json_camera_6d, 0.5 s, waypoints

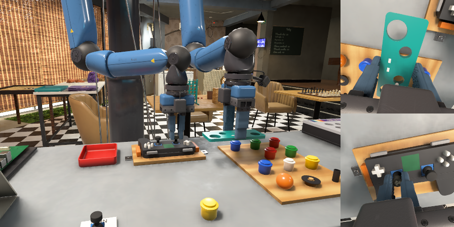R 18 64 667, -1 98 22, -98 3 -21, 16. L 172 46 590, -1 98 22, -21 -21 95, 57. Base. Camera 275, 1 -97 -22
{"right": {"position": [0.018, 0.064, 0.667], "rotation": [0.215, 0.218, -0.952, -0.976, 0.034, -0.213], "gripper": 0.016}, "left": {"position": [0.172, 0.046, 0.590], "rotation": [-0.978, 0.035, -0.208, -0.210, -0.214, 0.954], "gripper": 0.057}, "base": [0.000, 0.000, 0.000]}

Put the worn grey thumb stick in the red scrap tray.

{"right": {"position": [0.013, 0.039, 0.661], "rotation": [0.209, 0.214, -0.954, -0.978, 0.041, -0.205], "gripper": 0.000}, "left": {"position": [0.171, 0.045, 0.590], "rotation": [-0.979, 0.035, -0.199, -0.202, -0.218, 0.955], "gripper": 0.047}, "base": [0.000, 0.000, 0.000]}
